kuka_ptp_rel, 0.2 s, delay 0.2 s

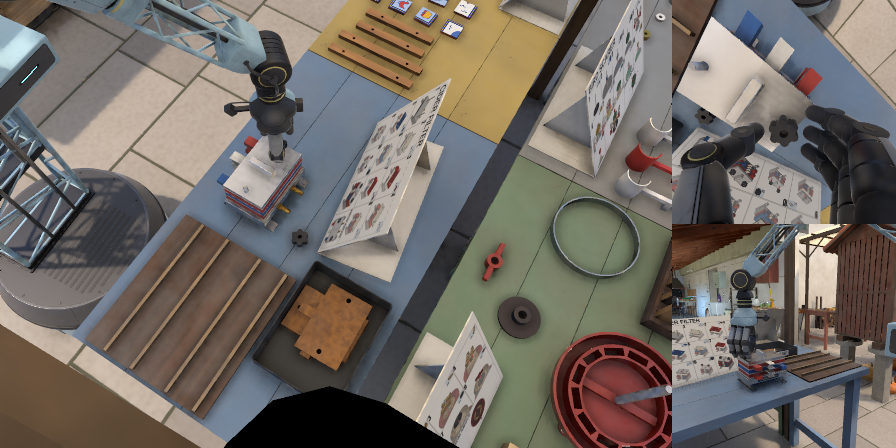R joints -11 46 22 96 -23 43 -77, 695 314 145, 0 0 -100, -52 86 0, 52, tips 0 -39 176, 30 36 178, 0 37 178, -30 36 178. Torso joints 581. Base. Camera 1105 -264 1222, -16 38 -91, 89 45 3

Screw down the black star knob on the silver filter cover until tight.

PTP_REL {A1 -1.04, A2 -0.24, A3 -1.54, A4 0.07, A5 1.57, A6 -0.41, A7 4.99}
GRIP(30.2)
SET_thumb({thumb_x 0.0, thumb_y 6.5, thumb_z 0.0})
SET_index({index_x 0.0, index_y -6.3, index_z 0.0})
SET_middle({middle_x 0.0, middle_y -6.0, middle_z 0.0})
SET_ring({ring_x 0.0, ring_y -3.6, ring_z 0.0})
